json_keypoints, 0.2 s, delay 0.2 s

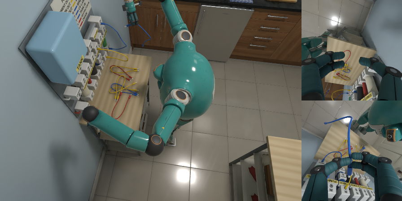R 366 -262 1254, -15 23 -96, -60 75 27, 0, tips 0 -10 130, 12 7 131, -12 5 131. L 413 408 1132, 5 -17 -98, 97 25 0, 30, tips 0 25 129, 12 -23 130, -12 -23 131. Base. Camera 94 749 2109, 7 -48 -88, -99 -15 0
{"right": {"points": [384.2, -289.1, 1369.7, 371.8, -269.2, 1251.6, 359.8, -254.2, 1257.1], "thumb": [0.0, -10.1, 129.8], "index": [11.5, 6.8, 131.1], "middle": [-11.5, 5.5, 130.9]}, "left": {"points": [407.5, 427.6, 1249.9, 437.6, 413.9, 1131.9, 388.9, 401.2, 1131.7], "thumb": [0.0, 24.6, 129.1], "index": [11.5, -22.7, 130.3], "middle": [-11.5, -23.1, 130.7]}, "base": [0.0, 0.0, 0.000]}

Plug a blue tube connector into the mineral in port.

{"right": {"points": [412.0, -333.4, 1347.6, 397.8, -295.9, 1234.1, 389.7, -279.5, 1242.3], "thumb": [0.0, -4.3, 125.6], "index": [11.5, 1.9, 128.1], "middle": [-11.5, 1.4, 128.5]}, "left": {"points": [407.9, 427.7, 1249.7, 438.1, 414.1, 1131.6, 388.9, 401.2, 1131.5], "thumb": [0.0, 24.9, 129.9], "index": [11.5, -22.5, 130.3], "middle": [-11.5, -23.5, 131.0]}}
